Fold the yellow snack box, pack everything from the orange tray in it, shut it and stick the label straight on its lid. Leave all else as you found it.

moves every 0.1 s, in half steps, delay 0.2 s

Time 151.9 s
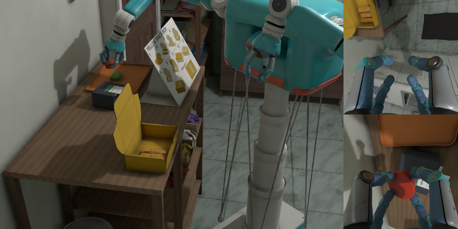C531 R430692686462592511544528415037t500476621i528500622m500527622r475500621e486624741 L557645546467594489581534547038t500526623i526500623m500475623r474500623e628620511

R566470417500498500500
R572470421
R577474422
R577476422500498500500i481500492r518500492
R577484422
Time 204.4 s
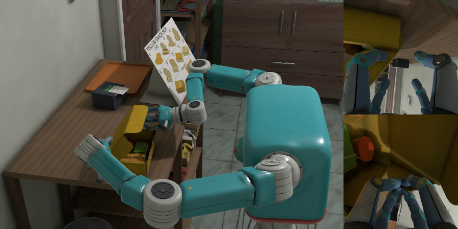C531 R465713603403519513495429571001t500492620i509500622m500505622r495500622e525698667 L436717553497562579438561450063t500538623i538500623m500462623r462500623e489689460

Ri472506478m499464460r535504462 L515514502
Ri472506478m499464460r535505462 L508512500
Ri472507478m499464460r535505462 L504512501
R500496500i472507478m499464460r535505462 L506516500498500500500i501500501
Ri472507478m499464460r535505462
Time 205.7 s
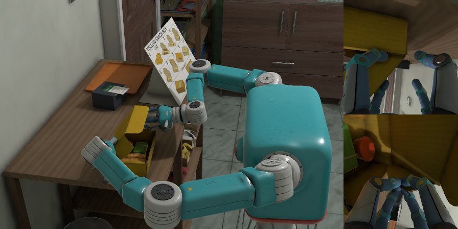C531 R466714603403519513496429571003t500490621i510500623m500507622r493500623e525698668 L439720555497561579439561450065t500538623i537500622m500460623r461500623e489690459

R519496501500498500500t500496500i504500499m500503499r497500499
R529494499500496498500t500486502i514500500m500517500r483500500 Li507500502
R539488498499496496500t500478502i520500500m500528498r475500500 Lm500504500
R541486500500496492500t500476502i523500501m500529500r474500501e504482509 Li508500502
R534488504498498486500t500486501m500517501 Li509500502m500505500
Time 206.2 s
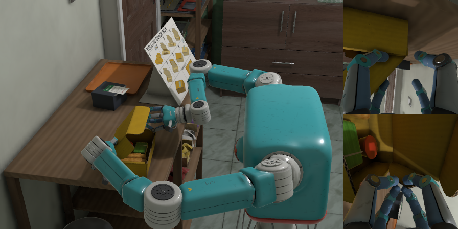C531 R471714603403520511493430571024t500480622i519500623m500517623r483500622e526698669 L439720555497561579439561450065t500538623i535500623m500460623r461500623e489690459

R521492509499500482500t500494500i509500500m500507501 Li510500502
R509492533499500473500
R500492556498500468500 Li511500502
R494490574497496464500 Li512500502
R487482576498494461500e580444562 Le500506500
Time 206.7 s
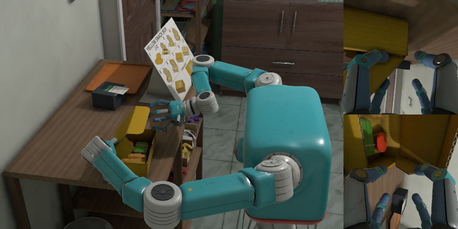C531 R477712608408537509480433571064t500462623i538500623m500539623r462500623e533691676 L439720555497561579438561450063t500538623i536500623m500462623r461500623e489690459

R482446552497496464500e549430529 Li513500502e500504500
R480408520495502464500 Li514500501m500502499
R478394493494504462500 Lm500501499
R473398476494504460500 Li515500501
R470422446495504464500
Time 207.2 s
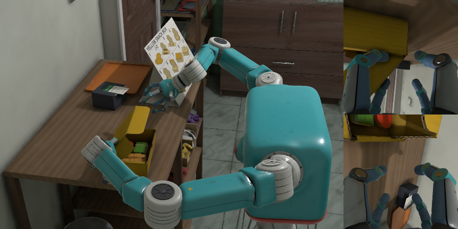C531 R473697620428569506456448573064t500462623i539500623m500539623r462500623e541674681 L439720555497561579438561450062t500538623i536500623m500463623r461500623e489690459

R469450419496502470500 Li516500502m500499500
R467468405498502478500
R471478402497504482500e443470399 Li517500502
R478490398499502490500e455478404
R484500397e464484410 Li518500502
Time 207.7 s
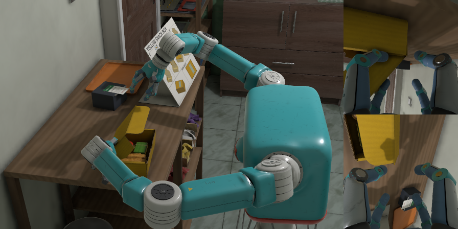C531 R465684599449586504446464576064t500462623i539500623m500539623r462500623e523664656 L439720555497562579438561450062t500538623i536500623m500463623r461500623e489690459

R486506396 Lm500499501
R488504404 Li519500501m500498501
R493502440
R499498480 Li519500501m500498500
hold
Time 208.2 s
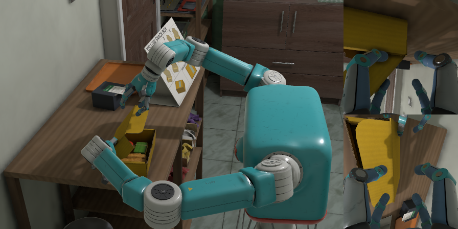C531 R461685574451587505445465576064t500462623i539500623m500539623r462500623e515662634 L439720555497561579438561450062t500538623i537500623m500462623r461500623e489690459

Li520500501
R502502500t500496500i504500500m500504500r496500500 Lm500497500
R510522499499502496500t500495500i505500500m500505500r495500500
R520544499499502494500 Li521500501
R531552498
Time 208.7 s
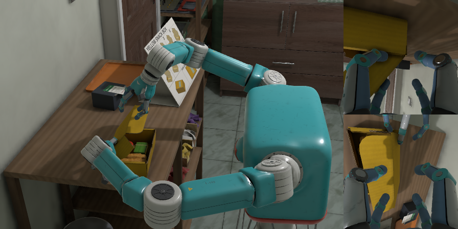C531 R462686574451587504445465576067t500460623i540500623m500540623r460500623e515663635 L439720555497561579438561450063t500538623i537500623m500462623r461500623e489690459

R534550497t500499500 Li522500501
R532550498500500502500r498500500
R528552497501500506500
R524554498500500508500e498522515
R512562499501500510500e497524513 L502514501i523500500m500501500
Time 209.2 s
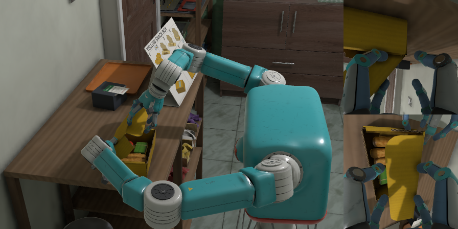C531 R469700573451587505446465577074t500457623i543500623m500544623r457500623e514670639 L439720555497561579438561450065t500538623i537500623m500460623r461500623e489690459

R494558501501498512500m500500501 Li524500500
R482550503502498514500i503500501
R482540503501500510500 Li495500500
R490536501501500506500 Li483500500
R492524500 Li482500500
